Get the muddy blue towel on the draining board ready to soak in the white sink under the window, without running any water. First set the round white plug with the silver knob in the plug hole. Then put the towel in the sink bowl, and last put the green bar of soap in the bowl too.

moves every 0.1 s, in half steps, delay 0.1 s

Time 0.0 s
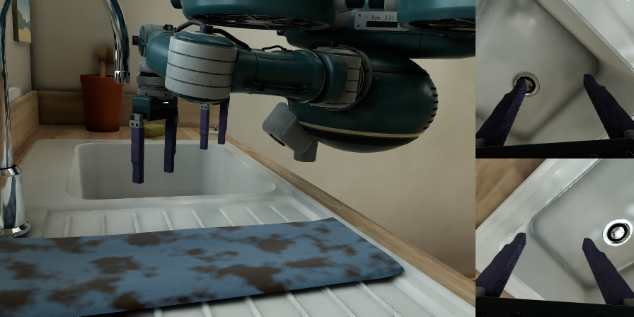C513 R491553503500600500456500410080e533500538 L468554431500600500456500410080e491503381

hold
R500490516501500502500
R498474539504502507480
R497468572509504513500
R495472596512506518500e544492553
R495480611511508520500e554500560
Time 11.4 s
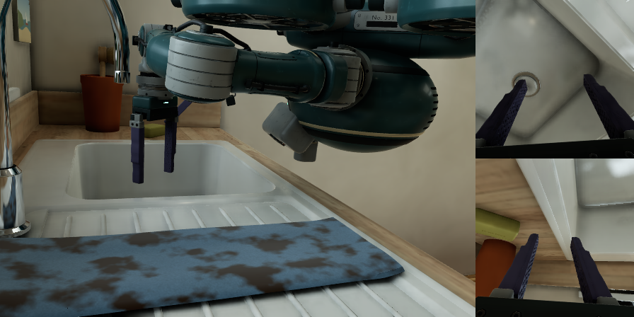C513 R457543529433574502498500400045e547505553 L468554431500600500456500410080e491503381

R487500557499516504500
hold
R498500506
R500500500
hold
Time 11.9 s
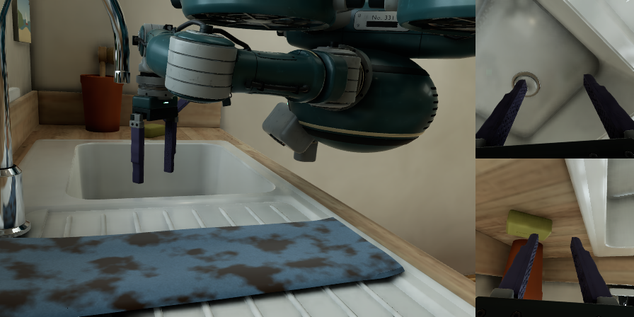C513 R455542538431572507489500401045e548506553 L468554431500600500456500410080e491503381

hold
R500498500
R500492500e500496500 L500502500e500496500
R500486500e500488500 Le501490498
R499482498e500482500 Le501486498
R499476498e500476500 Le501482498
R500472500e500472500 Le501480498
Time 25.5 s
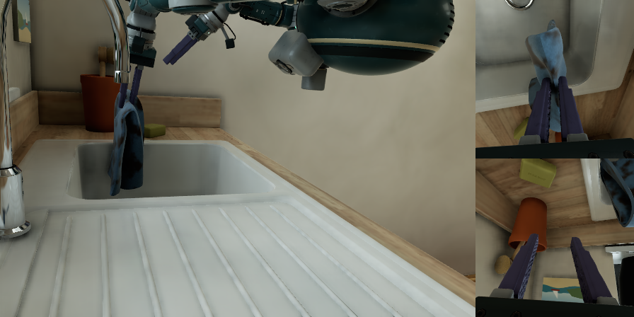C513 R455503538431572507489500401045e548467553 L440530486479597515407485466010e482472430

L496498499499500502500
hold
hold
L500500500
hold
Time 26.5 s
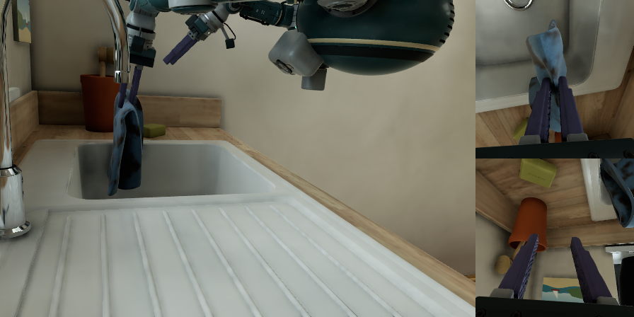C513 R455503538431572507489500401045e548467553 L439530486479597515407485466010e482472430

hold
hold
hold
hold
hold
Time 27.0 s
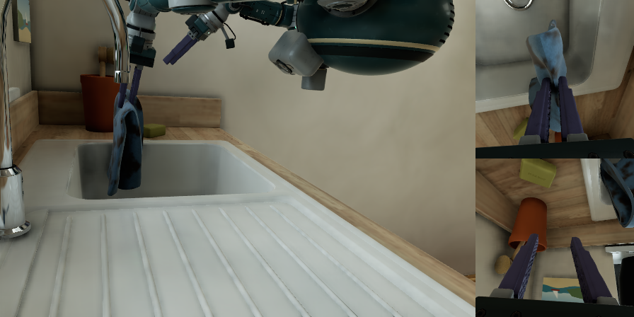C513 R455503538431572507489500401045e548467553 L439530486479597515407485466010e482472430

hold
hold
L500530500
L502564501
L510592503
L518598509
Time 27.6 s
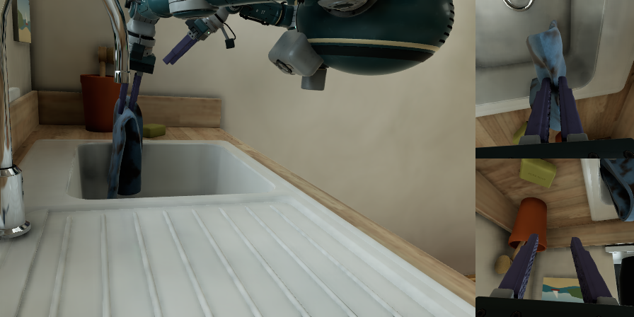C513 R455503538431572507489500401045e548467553 L440538486479597515407485466010e483477431

L528594512
L536582514
L540574515
L543572516
L543572516e519530515
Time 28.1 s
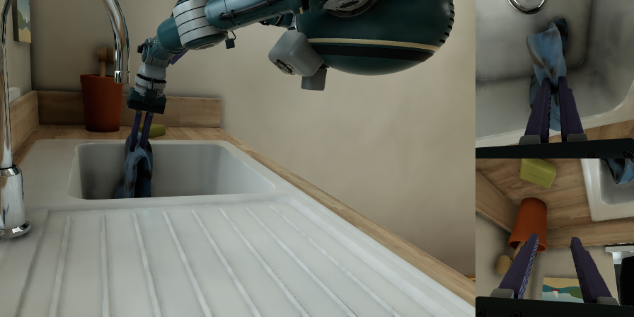C513 R455503538431572507489500401045e548467553 L448560489479597515407485466010e487488434

L543572516
L545572516
L545572516
L541566515
L536558514
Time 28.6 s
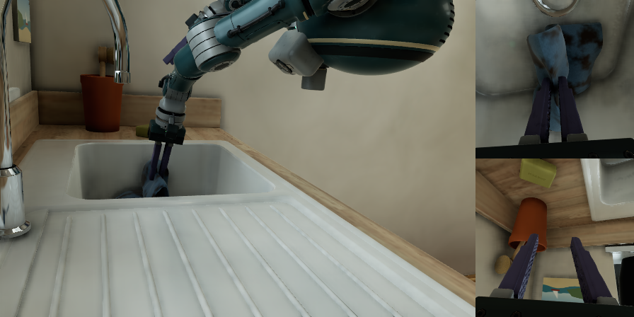C513 R455503538431572507489500401045e548467553 L459578493479597515407485466010e494496440

L523536508
hold
L500502500
hold
hold
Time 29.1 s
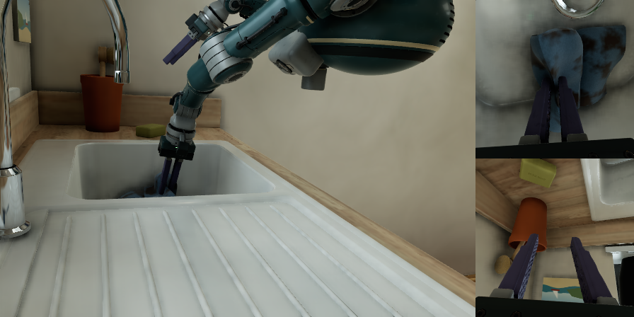C513 R455503538431572507489500401045e548467553 L463584494479597515407485466010e497498442

hold
L500500500500500500535
hold
hold
hold
hold
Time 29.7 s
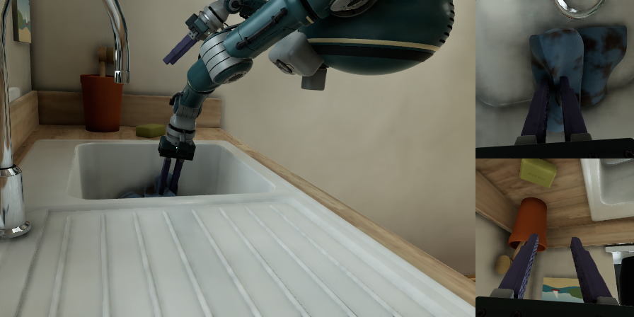C513 R455503538431572507489500401045e548467553 L463584494479597515407485466024e497498442

hold
hold
hold
L500494500
L501468498
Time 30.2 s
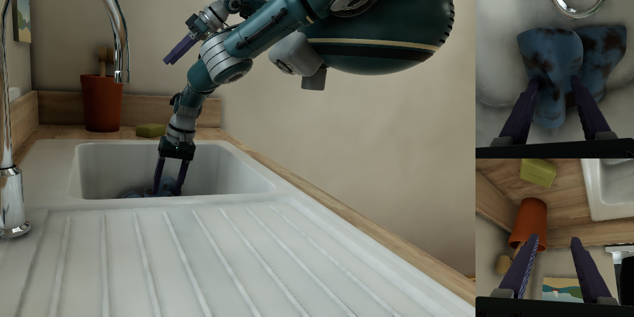C513 R455503538431572507489500401045e548467553 L463584494479597515407485466045e497498442

L500434494
L501404490
L504388485e450444445
L508386471499500498500e455440442
L512390456497500495500e462442440
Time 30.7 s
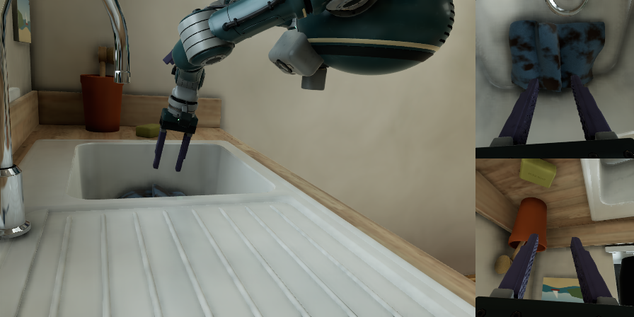C513 R455503538431572507489500401045e548466553 L464559490479597515407485466045e486488429

L518400439492500490500
L525410424490500485500
L530422411486500482500
L532430403487500480500
L534438397487500480500
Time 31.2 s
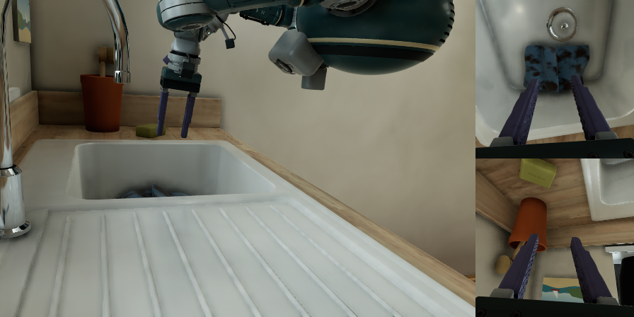C513 R455503538431572507489500401045e548467553 L470540472489599508406492467045e481477412

L535444393486500482500
L536450389490500485500
L536458388491500487500
L534466387
L534474387
